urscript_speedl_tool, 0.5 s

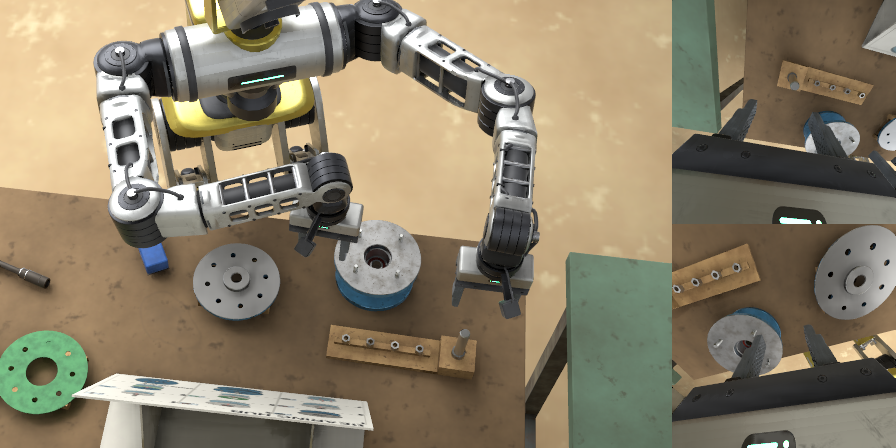R 65 1531 917, 0 100 0, -98 0 18, 54. L 315 1485 802, 0 100 0, -99 0 11, 73. Base. Camera 2466, 5 84 53, 100 -6 0

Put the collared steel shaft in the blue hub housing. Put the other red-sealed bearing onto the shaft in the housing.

speedl(in_tool([0.092, 0.191, -0.005, 0.01, 0.00, 0.16]), a=5) # right
rq_move(111) # right
speedl(in_tool([0.012, 0.008, 0.024, 0.00, 0.00, 0.00]), a=5) # left
rq_move(130) # left
set_base([0.000, 0.000, 0.000])
